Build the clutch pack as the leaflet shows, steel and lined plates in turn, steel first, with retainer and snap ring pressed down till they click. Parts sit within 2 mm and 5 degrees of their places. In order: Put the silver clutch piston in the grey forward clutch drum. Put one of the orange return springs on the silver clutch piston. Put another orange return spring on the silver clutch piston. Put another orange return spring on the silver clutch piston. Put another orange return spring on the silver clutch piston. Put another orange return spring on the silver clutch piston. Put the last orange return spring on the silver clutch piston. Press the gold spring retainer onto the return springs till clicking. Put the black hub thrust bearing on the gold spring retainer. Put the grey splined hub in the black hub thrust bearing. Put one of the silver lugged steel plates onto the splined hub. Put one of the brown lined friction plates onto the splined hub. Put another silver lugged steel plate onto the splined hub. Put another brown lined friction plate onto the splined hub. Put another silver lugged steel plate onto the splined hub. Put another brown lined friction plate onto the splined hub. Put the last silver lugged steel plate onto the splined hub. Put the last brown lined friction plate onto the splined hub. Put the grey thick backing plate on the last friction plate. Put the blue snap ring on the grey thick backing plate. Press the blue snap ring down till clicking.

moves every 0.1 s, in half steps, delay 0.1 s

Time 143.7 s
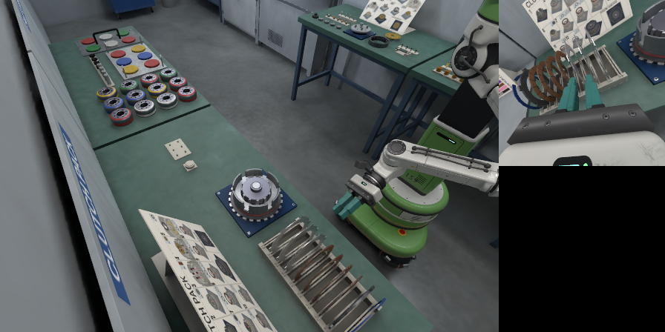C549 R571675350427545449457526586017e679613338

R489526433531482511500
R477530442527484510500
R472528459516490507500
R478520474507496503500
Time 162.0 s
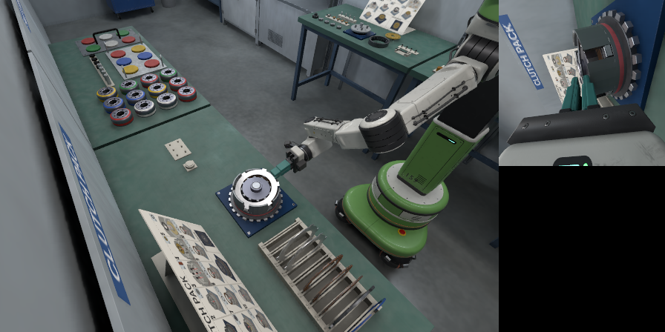C549 R525688402419521445517598512008e591614379

R514488509
R508490507
hold
hold
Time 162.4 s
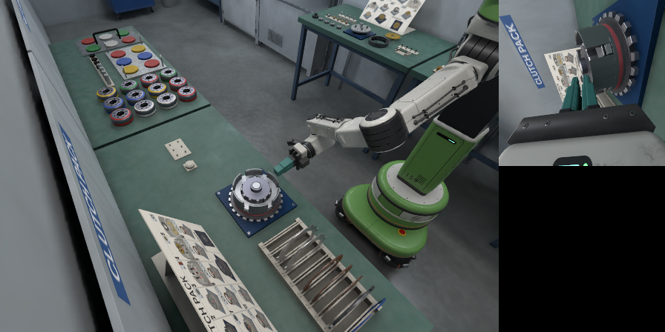C549 R528686404419521445517598512008e591613379

hold
R508488500507500503509
R518476498513498505500
R533464484523494509500
R548462469530492514500
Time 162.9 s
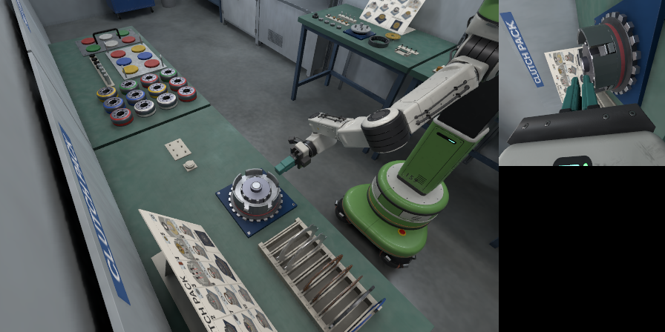C549 R529684403419522445516597516012e592612377

R557466452534490515500e557486424
R557472444534490515500
R556480438534490515500
R556486436534488515500
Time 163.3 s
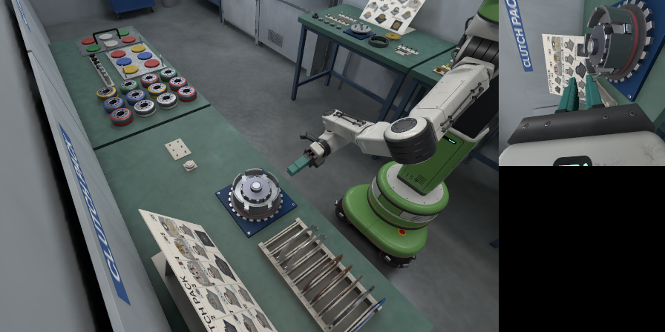C549 R540677395420527446505592539017e602608363

R555490434534488515500
R553490435534488515500
R553492433534488515500
R553494433534486515500
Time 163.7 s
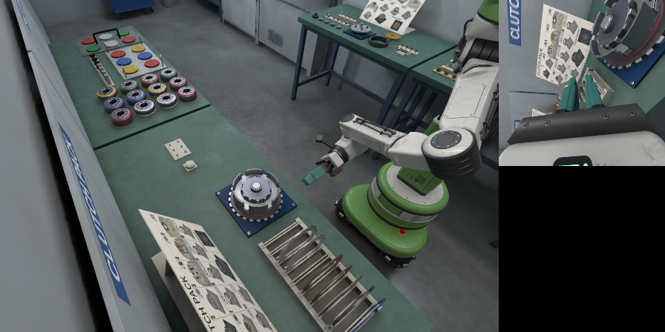C549 R552674381422532447491579560017e619605349

R552496431534486515500e606488452
R552498431534486513500
R552500431534486513500
R548500430534486513500
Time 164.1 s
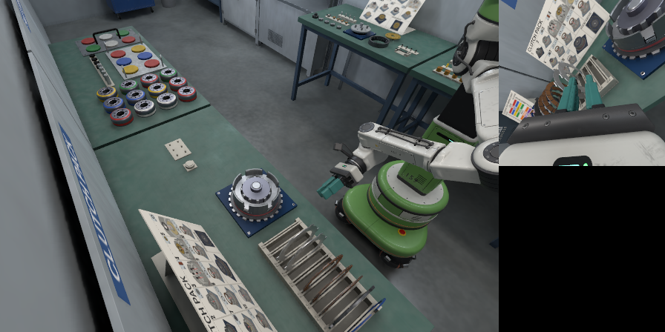C549 R563674367423537447477561576017e640602339

R545502426534484515500e614484479
R543502425534484513500e627500490
R540506423534484513500e629506498
R534508423534484513500e619514508
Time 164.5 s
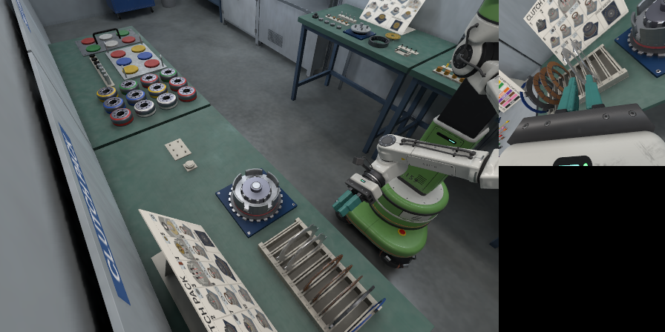C549 R572674352425542449463538585017e664599334

R523514421534482513500e591516513
R513518419532482513500e559506509
R494526426529484512500
R479532435527486510500
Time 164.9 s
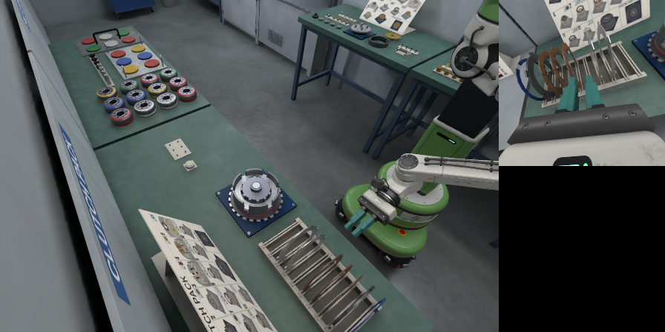C549 R577677336428547450450513585017e683601336

R474528455518490506500
R478520474
R487510489
hold
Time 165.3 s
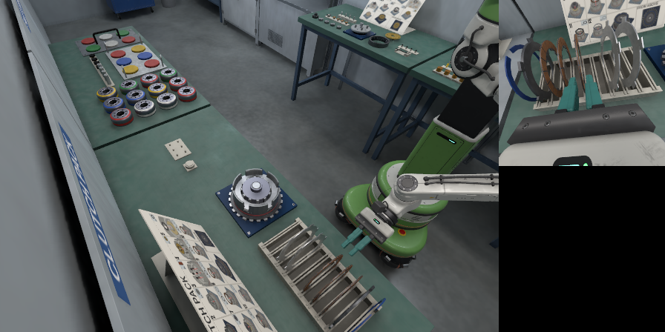C549 R573683326429550451443499582017e681604336

hold
hold
R498500500
R496500499
R493500497
